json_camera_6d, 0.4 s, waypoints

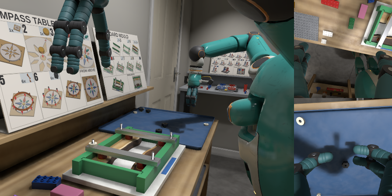R 208 35 1097, -5 98 19, -36 16 -92, 34, tips 0 -26 130, 12 25 130, -12 25 130. L -94 -60 388, -5 98 19, 20 -18 96, 126, tips 0 75 145, 12 -74 147, -12 -74 147. Base. Camera 1218, 5 -98 -19
{"right": {"position": [0.208, 0.035, 1.097], "rotation": [0.931, 0.117, -0.345, -0.361, 0.159, -0.919], "gripper": 0.034, "thumb": [0.000, -0.026, 0.130], "index": [0.012, 0.025, 0.130], "middle": [-0.012, 0.025, 0.130]}, "left": {"position": [-0.094, -0.060, 0.388], "rotation": [-0.978, -0.088, 0.189, 0.202, -0.178, 0.963], "gripper": 0.126, "thumb": [0.000, 0.075, 0.145], "index": [0.012, -0.074, 0.147], "middle": [-0.012, -0.074, 0.147]}, "base": [0.000, 0.000, 0.000]}

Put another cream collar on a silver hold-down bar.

{"right": {"position": [0.281, 0.042, 1.180], "rotation": [0.931, 0.117, -0.346, -0.362, 0.160, -0.918], "gripper": 0.035, "thumb": [0.000, -0.026, 0.130], "index": [0.012, 0.026, 0.130], "middle": [-0.012, 0.026, 0.130]}, "left": {"position": [-0.094, -0.060, 0.389], "rotation": [-0.978, -0.088, 0.189, 0.202, -0.177, 0.963], "gripper": 0.126, "thumb": [0.000, 0.075, 0.145], "index": [0.012, -0.074, 0.147], "middle": [-0.012, -0.074, 0.147]}, "base": [0.000, 0.000, 0.000]}
